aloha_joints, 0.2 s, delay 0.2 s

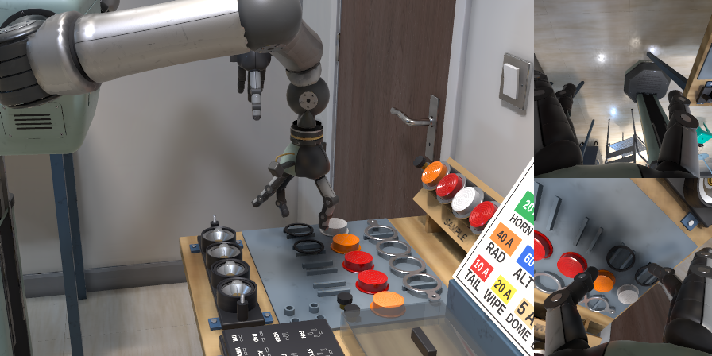R joints 105 16 -115 99 -67 11 36, 509 -57 81, -1 0 -100, -72 69 1, 70, tips 0 -45 145, 23 97 134, 0 43 147, -23 103 129. L joints 137 55 -133 121 -75 20 -121, 447 319 194, 0 0 -100, 0 -100 0, 126, tips 0 76 145, 23 -100 131, 0 -74 147, -23 -100 131. Torso joints 757. Base. Camera 305 -1280 646, 10 92 -37, 99 -11 1
[2.383, 0.966, -2.316, 2.118, -1.315, 0.342, -2.112, 1.00, 0.000, 0.076, 0.145, 0.023, -0.100, 0.131, 0.000, -0.074, 0.147, -0.023, -0.100, 0.131, 1.838, 0.281, -2.015, 1.728, -1.167, 0.200, 0.622, 0.56, 0.000, -0.045, 0.145, 0.023, 0.097, 0.134, 0.000, 0.043, 0.147, -0.023, 0.103, 0.129, 0.757, 0.000, 0.000, 0.000]

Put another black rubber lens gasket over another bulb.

[2.381, 0.967, -2.317, 2.120, -1.313, 0.340, -2.111, 1.00, 0.000, 0.076, 0.145, 0.023, -0.103, 0.128, 0.000, -0.074, 0.147, -0.023, -0.103, 0.128, 1.790, 0.236, -2.055, 1.658, -1.118, 0.171, 0.603, 0.56, 0.000, -0.044, 0.145, 0.023, 0.103, 0.129, 0.000, 0.043, 0.147, -0.023, 0.102, 0.130, 0.758, 0.000, 0.000, 0.000]
